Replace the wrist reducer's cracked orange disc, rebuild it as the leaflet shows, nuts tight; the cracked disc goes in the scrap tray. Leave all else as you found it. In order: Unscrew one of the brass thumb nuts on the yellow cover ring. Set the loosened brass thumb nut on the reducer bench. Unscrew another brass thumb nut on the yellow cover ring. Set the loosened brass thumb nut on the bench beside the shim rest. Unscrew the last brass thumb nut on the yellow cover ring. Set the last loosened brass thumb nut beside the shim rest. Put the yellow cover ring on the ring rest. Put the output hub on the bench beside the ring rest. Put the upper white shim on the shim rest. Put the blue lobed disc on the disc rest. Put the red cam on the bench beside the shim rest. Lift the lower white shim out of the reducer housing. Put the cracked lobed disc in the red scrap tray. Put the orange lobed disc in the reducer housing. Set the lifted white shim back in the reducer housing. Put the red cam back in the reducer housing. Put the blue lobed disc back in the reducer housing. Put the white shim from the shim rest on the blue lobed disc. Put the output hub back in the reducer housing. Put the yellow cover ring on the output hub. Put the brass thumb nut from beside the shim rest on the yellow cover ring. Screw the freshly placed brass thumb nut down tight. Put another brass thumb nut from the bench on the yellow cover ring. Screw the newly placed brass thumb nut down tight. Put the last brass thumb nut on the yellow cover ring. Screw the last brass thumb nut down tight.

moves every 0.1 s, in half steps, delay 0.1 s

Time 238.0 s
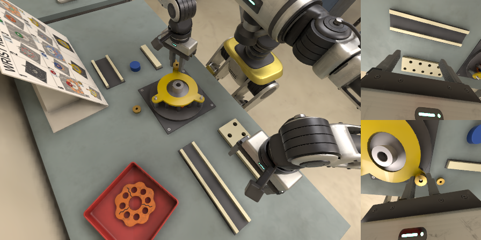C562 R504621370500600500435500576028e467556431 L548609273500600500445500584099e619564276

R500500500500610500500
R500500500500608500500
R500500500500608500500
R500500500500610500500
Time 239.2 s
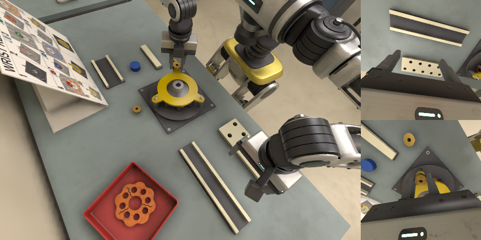C562 R504621370500600500598500478028e467552430 L548609273500600500445500584099e619564276

R500500500500610500500
R500500500500608500500
R500500500500608500500
R500500500500610500500
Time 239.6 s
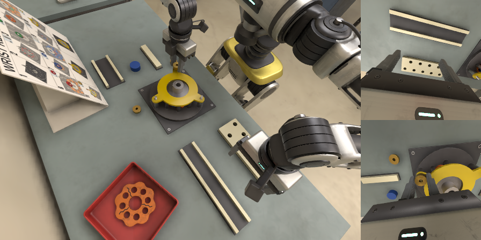C562 R504621370500600500549500413028e468550430 L548609273500600500445500584099e619564276

R500500500500610500500e502486500
R500500500500608500500
R500500500500606500500
R500500500500598500500
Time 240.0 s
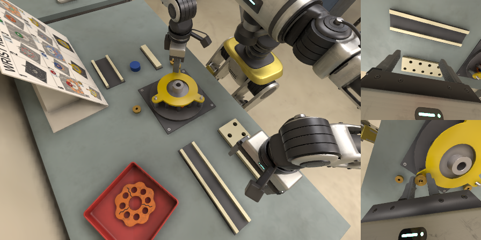C562 R504621370500600500469500405028e468548429 L548609273500600500445500584099e619564276

R500500500500576500512
R500500500500512500500
R500500500500448500500
R500500500500412500500e500502500
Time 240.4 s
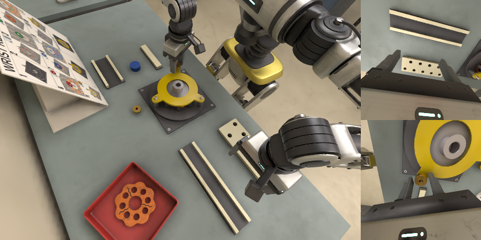C562 R504621370500600500458500409040e468548429 L548609273500600500445500584099e619564276

R500500500500398500500
R500500500500392500500
R500500502500392500500
R500500500500392500500
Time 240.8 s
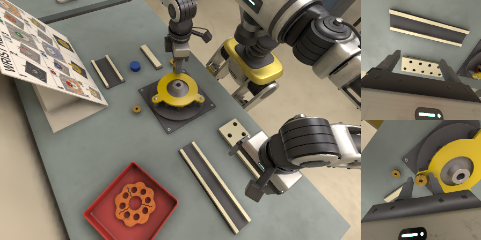C562 R504621370500600500536500407040e468550430 L548609273500600500445500584099e619564276

R500500500500390500500
R498500500500390500500e497506503
R500500500500392500500
R500500500500392500500
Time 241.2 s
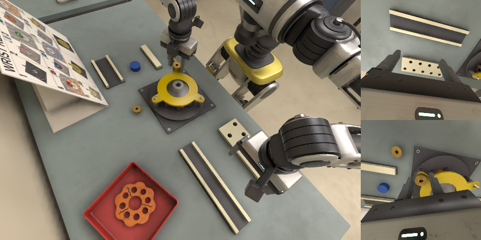C562 R504621370500600500593500464040e467551430 L548609273500600500445500584099e619564276

R500500500500390500500
R500500500500390500500
R500500500500392500500e500502500
R500500498500392500500
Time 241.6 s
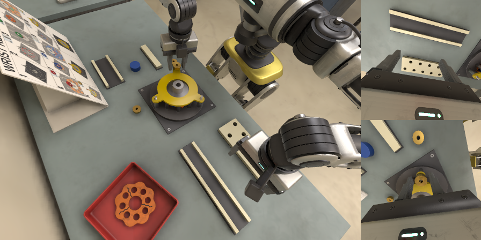C562 R504621370500600500589500545040e467553430 L548609273500600500445500584099e619564276

R500500500500392500500
R500500500500392500500
R500500500500390500500
R500500500500390500500e500500502
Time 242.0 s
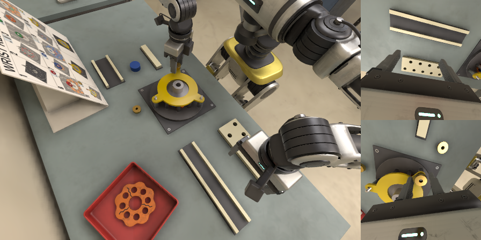C562 R504621370500600500526500596040e467555431 L548609273500600500445500584099e619564276

R500500500500392500500
R500500500500392500500
R500502500502392500500
R500500500502392500500
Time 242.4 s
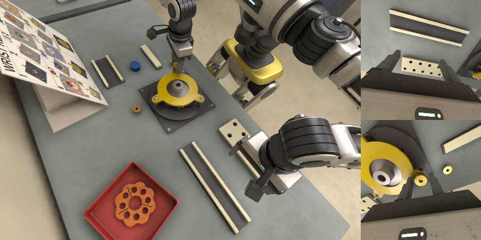C562 R504621370500600500447500585040e467556431 L548609273500600500445500584099e619564276

R500500500500390500500
R500500500500390500500e500502500
R500500500500394500500
R500500500500404500500
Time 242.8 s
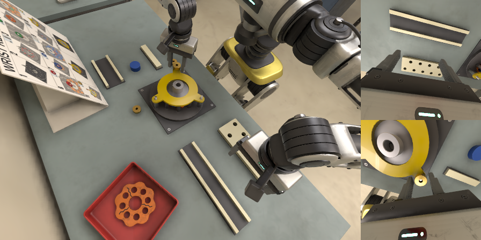C562 R504621369500600500402500518040e466557431 L548609273500600500445500584099e619564276

R500500502500420500500
R500500500500454500500
R500500500500484500500
hold
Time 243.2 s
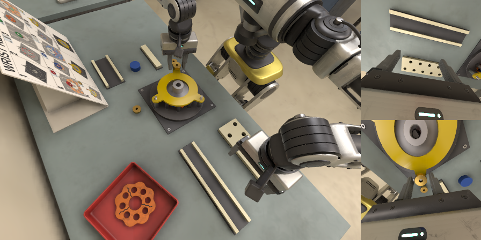C562 R504621370500600500402500479040e466558431 L548609273500600500445500584099e619564276

hold
R500500500500536500460
R500500500500572500500e503492497
R500500500500592500500
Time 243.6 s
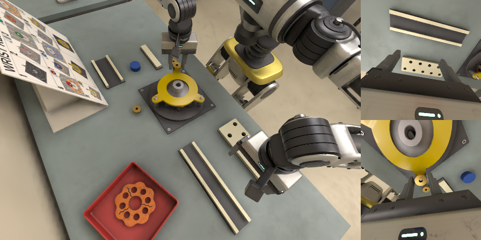C562 R504621370500600500400500506029e466557431 L548609273500600500445500584099e619564276

R500500500500602500500
R498500500500608500500
R498500500500608500500
R498500500500608500500e503490497
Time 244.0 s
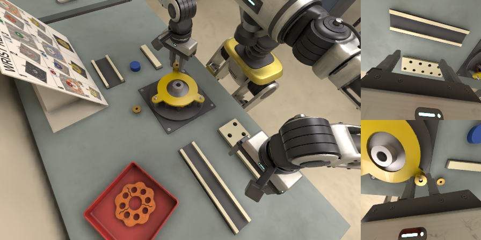C562 R504621370500600500435500576028e467557431 L548609273500600500445500584099e619564276

R498500500500610500500
R498500500500610500500
R498500500500610500500
R498500500500610500500
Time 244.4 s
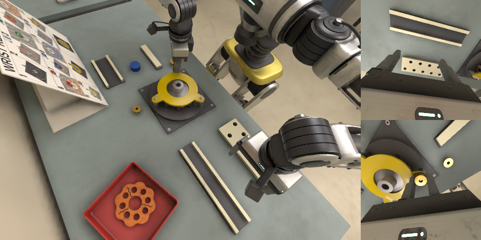C562 R504621370500600500513500599028e467555430 L548609273500600500445500584099e619564276

R498500500500608500500e503488497
R498500500500608500500
R498500502500610500500
R498500502500610500500
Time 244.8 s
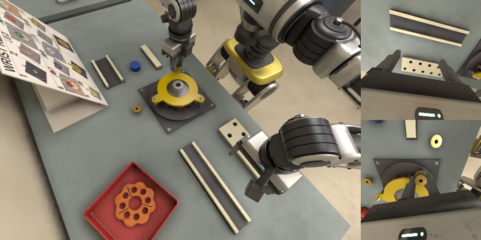C562 R504621369500600500582500557028e467553430 L548609273500600500445500584099e619564276

R498500502500608500500
R498500502500608500500
R500500502502610500500e503486497
R500500502502610500500
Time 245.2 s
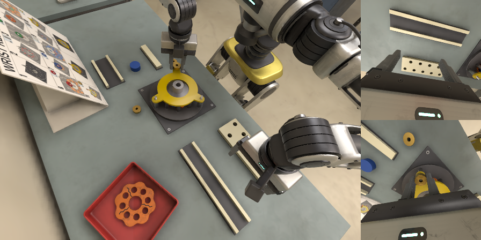C562 R504621369500600500598500478028e467552430 L548609273500600500445500584099e619564276

R500500502500608500500
R500500502500608500500
R500500502500610500500
R500500502500610500500e502490498
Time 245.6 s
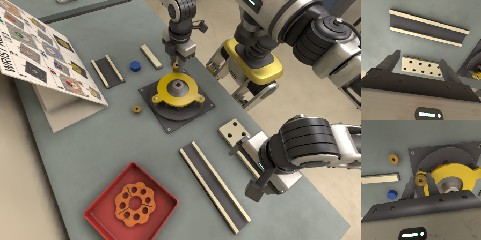C562 R504621369500600500549500413028e468551430 L548609273500600500445500584099e619564276

R500500500500608500500
R500500500500608500500
R500500500500608500500e502486500
R500500500500598500500
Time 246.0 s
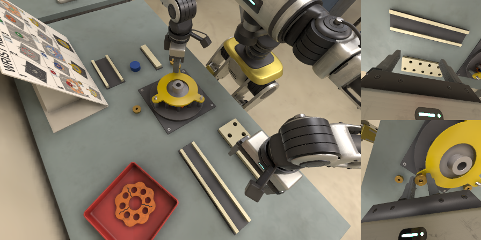C562 R504621370500600500469500405028e468548429 L548609273500600500445500584099e619564276

R500500500500574500512
R500500500500512500500
R500500500500450500500
R500500500500412500500
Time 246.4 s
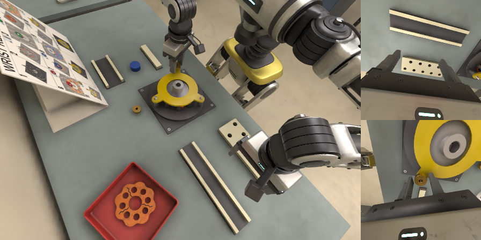C562 R504621370500600500457500410040e468548429 L548609273500600500445500584099e619564276

R500500500500396500500
R500500500500392500500
R500500500500392500500e500504500
R500500500500392500500
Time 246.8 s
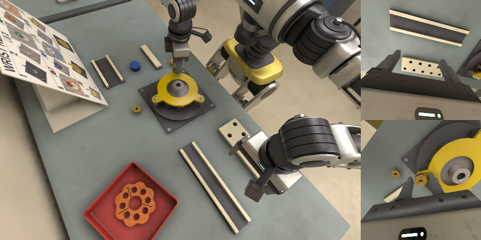C562 R504621370500600500536500407040e468550430 L548609273500600500445500584099e619564276

R500500500500390500500
R500500500500390500500
R500500500500392500500
R500500500500392500500e500502500
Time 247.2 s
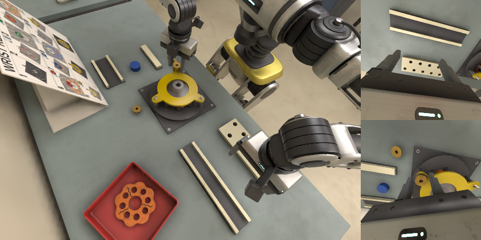C562 R504621370500600500593500464040e467552430 L548609273500600500445500584099e619564276

R500500500500390500500
R500500500500390500500
R500500500500392500500
R500500500500392500500
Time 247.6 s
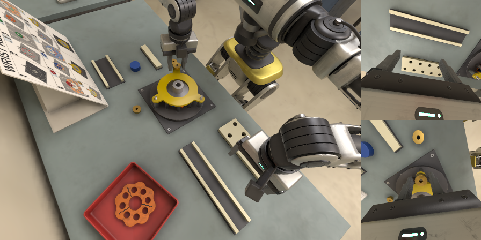C562 R504621370500600500589500545040e467554430 L548609273500600500445500584099e619564276

R500500500500392500500e500502498
R500500500500392500500
R500500500500390500500
R500500500500390500500
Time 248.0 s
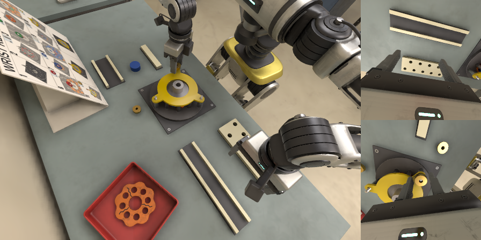C562 R504621370500600500526500596040e467555431 L548609273500600500445500584099e619564276

R500500500500392500500
R500500500500392500500
R500500500500392500500e500502500
R500500500500392500500
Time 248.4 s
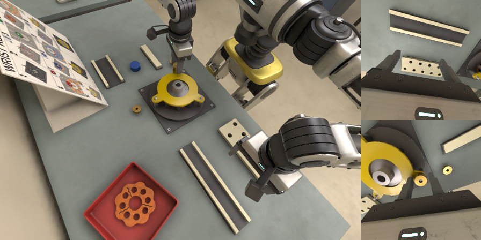C562 R504621370500600500447500585040e466556431 L548609273500600500445500584099e619564276

R500500500500390500500
R500500500500390500500
R500500500500394500500e500498500
R500500500500404500500
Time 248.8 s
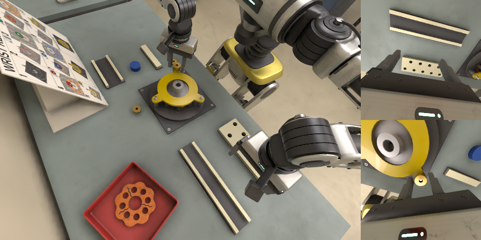C562 R504621370501600500402501518040e466557431 L548609273500600500445500584099e619564276

R500500500500426500460
R500502500500488500500
R500500500500550502500
R500500500502588500500
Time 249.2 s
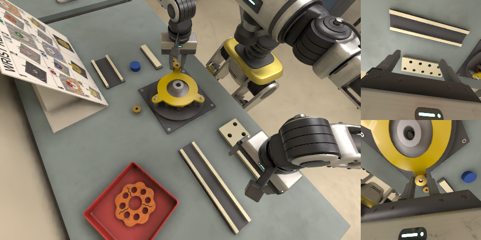C562 R504621370500600500400500505029e466557431 L548609273500600500445500584099e619564276

R500500500500604500500
R500500500500608500500e500492502
R500500500500608500500
R500500500500608500500
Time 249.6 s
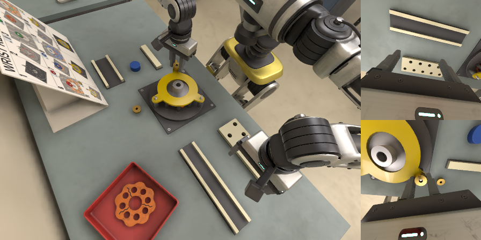C562 R504621370500600500435500576029e466556431 L548609273500600500445500584099e619563276

R500500500500610500500
R500500500500610500500e502490498
R498500500500608500500
R498500500500608500500
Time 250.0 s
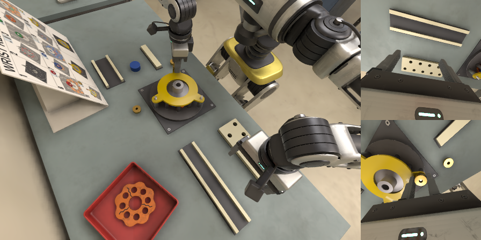C562 R504621370500600500512500599029e467555431 L548609273500600500445500584099e619564276

R498500500500610500500
R500500500500610500500
R500500500500602500500e503488497
R500500500500562500500
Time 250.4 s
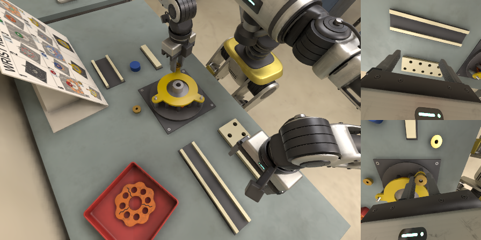C562 R504621370500600500581500559029e467553430 L548609273500600500445500584099e619564276

R500500500500522500500
hold
hold
R500500500500532500500
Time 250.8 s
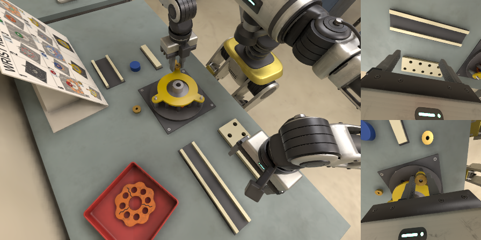C562 R504621370500600500586500551029e467553430 L548609273500600500445500584099e619564276

R500500500500566500500
R500500500500576500500
R500500500500576500500
R500500500500576500500
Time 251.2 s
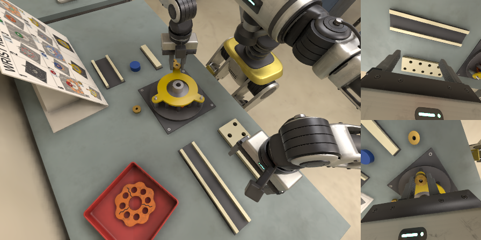C562 R504622370500600500600500500029e467553430 L548609273500600500445500584099e619564276

R500500500500578500500
R500500500500578500500
R500500500500578500500e500490502
R500500500500578500500
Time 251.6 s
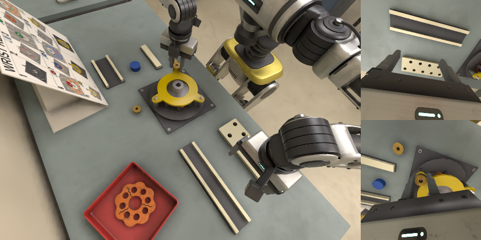C562 R504622370500600500583500444029e467552430 L548609273500600500445500584099e619564276

R500500500500578500500
R500500500500578500500
R500500500500580500500
R500500500500580500500
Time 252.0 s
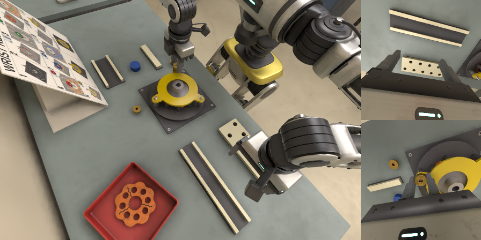C562 R504622370500600500539500408029e467551430 L548609273500600500445500584099e619564276

R500500500500470500500
hold
hold
hold
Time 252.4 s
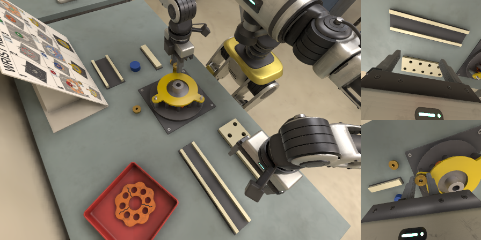C562 R504622370500600500550500413028e467551430 L548609273500600500445500584099e619564276

hold
R500500500500528500500
R500500500500558500500
R500500500500572500500
R500500500500566500514e502488498
